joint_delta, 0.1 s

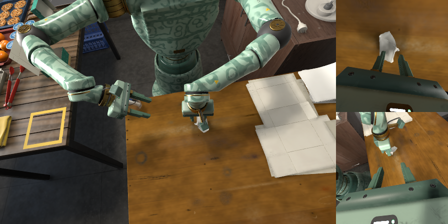R joints 116 62 -100 106 146 -58 -35, 549 -166 178, 12 76 -64, 99 -17 -1, 48. L joints 105 9 -100 80 120 -100 92, 557 17 26, 0 7 -100, -17 -98 -7, 36. Torso joints 173. Camera 834 -72 713, -43 -4 -90, 13 99 -11

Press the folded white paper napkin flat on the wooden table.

R499500500500500500500500 L515510512509521495498504
